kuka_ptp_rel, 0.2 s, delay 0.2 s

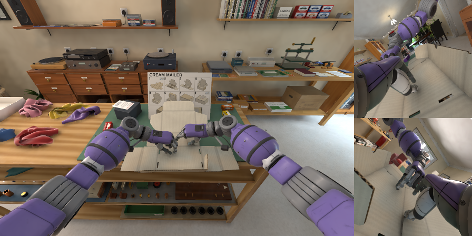R joints 69 25 -50 61 109 -55 -90, 589 -32 889, 27 41 -87, 1 91 42, 33, tips 16 14 125, 15 80 125, 6 44 74, -10 40 66. L joints 64 18 -35 59 92 -73 -79, 543 23 869, 2 -38 -92, -3 92 -38, 0, tips 15 -36 124, 16 -58 125, 6 -44 74, -10 -40 66. Torso joints 469. Base. Head 0 38. Camera 153 0 1370, 79 0 -61, 0 -100 0

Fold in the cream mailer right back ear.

R: PTP_REL {A1 -5.02, A2 5.92, A3 6.68, A4 5.77, A5 4.80, A6 -1.33, A7 -4.86}
R: GRIP(54.1)
R: SET_thumb({thumb_x -0.4, thumb_y -9.5, thumb_z 0.4})
R: SET_index({index_x 0.0, index_y 4.2, index_z 0.0})
L: PTP_REL {A1 0.08, A2 -0.04, A3 0.06, A4 -0.35, A5 0.11, A6 -0.10, A7 -0.26}
L: GRIP(19.6)
L: SET_thumb({thumb_x 0.5, thumb_y -1.0, thumb_z -0.8})
